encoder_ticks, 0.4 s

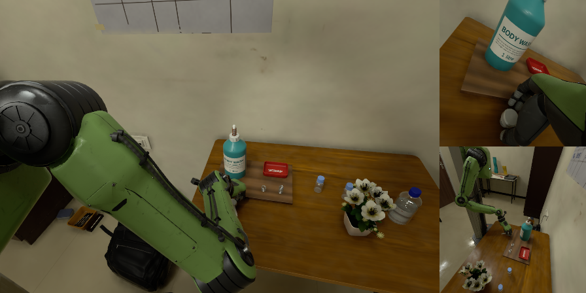R joints -23 36 101 -55 63, 346 -410 27, 0 0 -100, 75 -67 0, 46, tips 14 17 124, 23 78 126, 6 77 126, -10 40 64. Torso joints 765. Base. Camera -200 -377 729, 78 0 -62, -6 -100 -6
1785,2452,3200,1428,2765,46,14,17,124,23,78,126,6,77,126,-10,40,64,765,0,0,2048

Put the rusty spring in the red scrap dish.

1787,2457,3211,1409,2777,46,15,17,124,23,77,126,6,76,126,-10,40,66,765,0,0,2048
